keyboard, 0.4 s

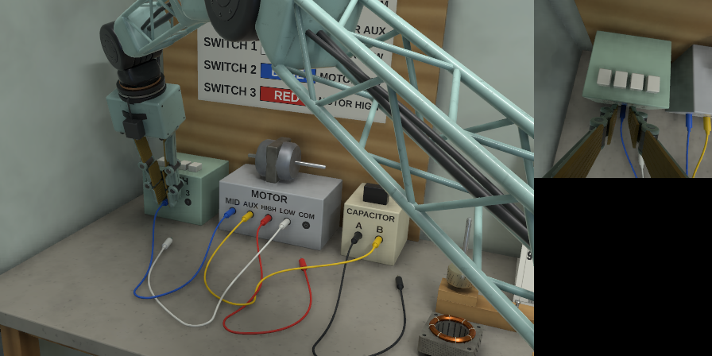R -199 473 1212, 11 96 27, 92 0 -39, 24. Camera 545, 1 34 94, 100 -3 0

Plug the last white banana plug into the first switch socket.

> d2 r24 s40 i1 q3
